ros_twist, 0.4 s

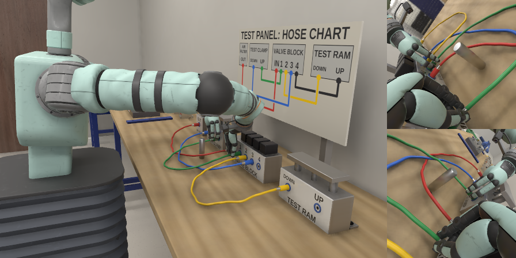R 534 -83 51, 11 1 -99, 0 100 0, 3, tips 20 30 105, 24 44 106, 5 47 105. L 535 88 53, 10 0 -99, 0 100 0, 3, tips 20 -32 106, 20 -47 106, 5 -49 106. Base. Camera 89 -967 411, 32 91 -27, 94 -33 0

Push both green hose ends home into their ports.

right_twist: {linear: {x: -0.007, y: 0.000, z: 0.002}, angular: {x: 0.00, y: 0.00, z: 0.00}}
right_gripper: {position: 0.000}
right_thumb: {thumb_x: 0.000, thumb_y: 0.000, thumb_z: 0.000}
right_index: {index_x: 0.000, index_y: 0.000, index_z: 0.000}
right_middle: {middle_x: 0.000, middle_y: 0.000, middle_z: 0.000}
left_twist: {linear: {x: -0.008, y: 0.000, z: 0.001}, angular: {x: 0.00, y: 0.00, z: 0.00}}
left_gripper: {position: 0.000}
left_thumb: {thumb_x: 0.000, thumb_y: 0.000, thumb_z: 0.000}
left_index: {index_x: 0.000, index_y: 0.000, index_z: 0.000}
left_middle: {middle_x: 0.000, middle_y: 0.000, middle_z: 0.000}
cmd_vel: {linear: {x: 0.000, y: 0.000}, angular: {z: 0.000}}
